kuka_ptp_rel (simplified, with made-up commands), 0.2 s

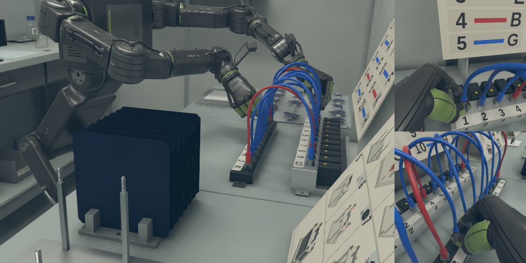R joints 73 9 -88 85 19 -93 145, 610 4 66, 56 29 -77, 53 -84 6, 0, tips 16 37 124, 16 57 126, 6 45 63, -10 43 56, -22 42 51. L joints 89 31 -105 69 56 -28 99, 716 126 90, 28 -57 -77, -92 -38 -5, 0, tips 18 -36 124, 16 -56 125, 7 -45 63, -10 -43 56, -22 -42 51. Torso joints 371. Base. Camera 1102 -1060 391, -53 79 -31, 83 56 2

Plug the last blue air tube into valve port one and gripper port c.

R: PTP_REL {A1 -0.47, A2 -0.13, A3 -0.19, A4 -0.53, A5 -0.40, A6 0.49, A7 0.15}
R: SET_thumb({thumb_x 1.1, thumb_y 7.3, thumb_z -4.0})
R: SET_index({index_x 2.0, index_y -6.9, index_z -5.0})
L: PTP_REL {A1 -0.53, A2 -0.22, A3 0.07, A4 -0.47, A5 -0.34, A6 0.33, A7 0.09}
